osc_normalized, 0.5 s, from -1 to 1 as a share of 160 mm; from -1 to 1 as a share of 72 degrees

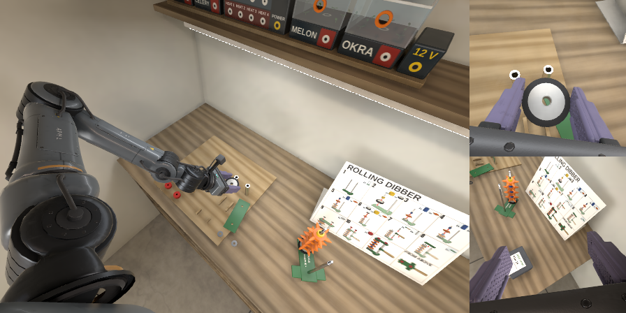R 542 -398 553, 30 66 -69, 94 -10 32, 94. L 393 393 175, 70 -4 -71, -6 -100 0, 56. Base. Camera 200 63 838, 32 52 -79, 85 -53 0

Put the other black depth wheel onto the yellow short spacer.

[0.000, 0.000, 0.000, 0.000, 0.000, 0.000, -1.00, 0.270, -0.643, 0.233, -0.002, -0.004, -0.057, 0.07, 0.000, 0.000, 0.000]
